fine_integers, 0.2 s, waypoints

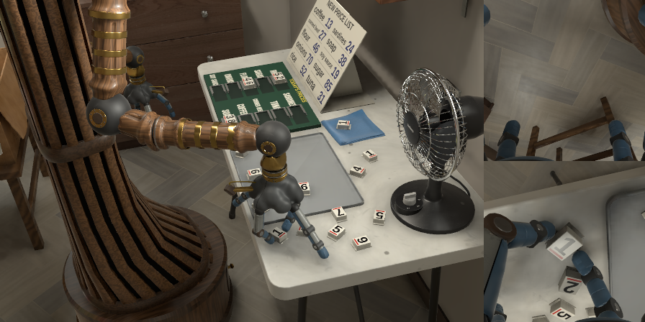R 246 -596 760, 0 0 -100, 94 33 0, 36, tips 0 -28 179, 146 0 157, 0 28 179, -146 0 158. L 198 418 568, 0 0 -100, 0 -100 0, 195, tips 0 110 179, 110 0 179, 0 -110 179, -110 0 179. Base. Camera -242 -1572 1774, 31 75 -58, 90 -44 -8
24604,-59580,75975,-18195,-25585,-29,3639,0,-2819,17881,14562,2,15734,-11,2780,17869,-14567,8,15785,19758,41841,56756,-31401,0,21,19540,0,10977,17882,10981,0,17880,-1,-10985,17878,-10982,2,17880,0,0,0

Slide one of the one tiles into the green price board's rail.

24600,-59582,75985,-18195,-25587,-26,2746,0,-2319,17881,14599,2,15697,-11,2280,17869,-14559,8,15793,19759,41836,56758,-31404,1,19,19540,0,10979,17881,10985,0,17878,0,-10985,17878,-10984,2,17878,3,7,1
